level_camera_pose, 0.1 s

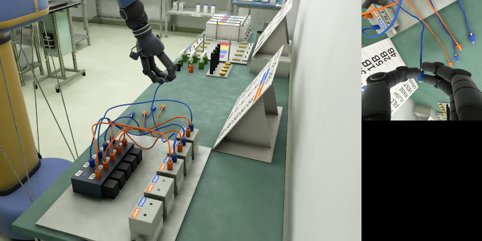R -44 442 1066, 40 92 5, -68 25 69, 4, tips 0 -16 159, 15 8 161, -15 13 160. Camera 622, 1 49 87, 100 -2 0
R489610516540592505432525569004t500500500i500500500m500500500

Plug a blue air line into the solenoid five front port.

R485606508549587507461515591000t500504498i500497498m500497499
